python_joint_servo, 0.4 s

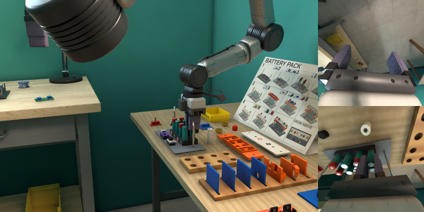R joints -19 33 -36 109 14 -74 12, 191 -228 77, 0 0 -100, -51 86 0, 17. L joints 38 35 -43 117 56 -115 57, 442 193 394, 0 0 -100, 0 100 0, 94. Torso joints 583. Base. Camera 56 836 439, 22 -94 -26, -97 -23 -1
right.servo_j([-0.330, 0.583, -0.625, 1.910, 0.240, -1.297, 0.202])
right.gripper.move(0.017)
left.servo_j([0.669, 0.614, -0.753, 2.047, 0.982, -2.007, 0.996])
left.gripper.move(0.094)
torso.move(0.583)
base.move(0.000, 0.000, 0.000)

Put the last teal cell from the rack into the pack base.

right.servo_j([-0.327, 0.577, -0.628, 1.889, 0.238, -1.282, 0.198])
right.gripper.move(0.031)
